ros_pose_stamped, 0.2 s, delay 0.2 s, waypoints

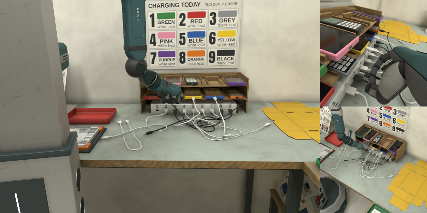R 264 -456 881, 50 -13 -86, -25 -97 0, 0, tips 18 36 107, 21 55 109, 7 46 62. Base. Camera -742 -263 1178, 95 -14 -29, -15 -99 -3
pose: {position: {x: 0.2640, y: -0.4559, z: 0.8812}, orientation: {x: 0.956, y: -0.121, z: 0.266, w: 0.033}}
gripper: {position: 0.0000}
thumb: {thumb_x: 0.0180, thumb_y: 0.0363, thumb_z: 0.1066}
index: {index_x: 0.0211, index_y: 0.0550, index_z: 0.1086}
middle: {middle_x: 0.0066, middle_y: 0.0457, middle_z: 0.0622}
base: {forward: 0.0000, left: 0.0000, turn_left: 0.000}

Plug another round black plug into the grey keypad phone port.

pose: {position: {x: 0.2725, y: -0.4581, z: 0.8805}, orientation: {x: 0.951, y: -0.162, z: 0.261, w: -0.027}}
gripper: {position: 0.0008}
thumb: {thumb_x: 0.0190, thumb_y: 0.0463, thumb_z: 0.1007}
index: {index_x: 0.0211, index_y: 0.0440, index_z: 0.1016}
middle: {middle_x: 0.0066, middle_y: 0.0446, middle_z: 0.0628}
base: {forward: 0.0001, left: 0.0000, turn_left: 0.001}
